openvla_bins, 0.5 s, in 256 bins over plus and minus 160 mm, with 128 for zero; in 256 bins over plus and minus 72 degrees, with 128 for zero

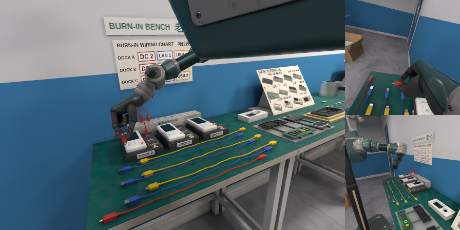R -152 63 492, 4 99 -15, -99 2 -16, 0, tips 12 34 125, 16 55 126, 6 44 64, -9 41 57, -21 41 52. Base. Camera 345, -7 -95 -31

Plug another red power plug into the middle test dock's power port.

179 83 206 178 92 123 1 128 128 128 128 128 128 128 129 127 127 130 127 128 128 128 128 128 128
